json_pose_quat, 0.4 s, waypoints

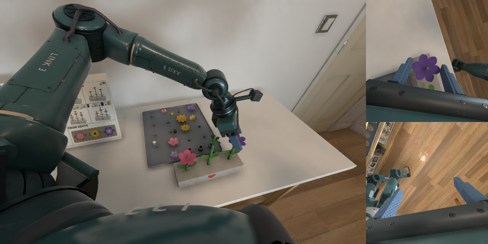R 230 -542 1149, 0 0 -100, 0 -100 0, 110. L 448 5 995, 10 -49 -87, -98 -19 -1, 59. Base. Head 26 44. Camera 103 36 1357, 65 31 -70, 44 -90 0
{"right": {"position": [0.230, -0.542, 1.149], "rotation": [0.000, 1.000, 0.000, 0.000], "gripper": 0.110}, "left": {"position": [0.448, 0.005, 0.995], "rotation": [0.162, 0.746, -0.614, 0.201], "gripper": 0.059}, "base": [0.000, 0.000, 0.000], "head": [0.453, 0.770]}

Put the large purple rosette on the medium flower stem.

{"right": {"position": [0.229, -0.542, 1.148]}, "left": {"rotation": [0.166, 0.743, -0.616, 0.202], "gripper": 0.070}, "head": [0.451, 0.769]}
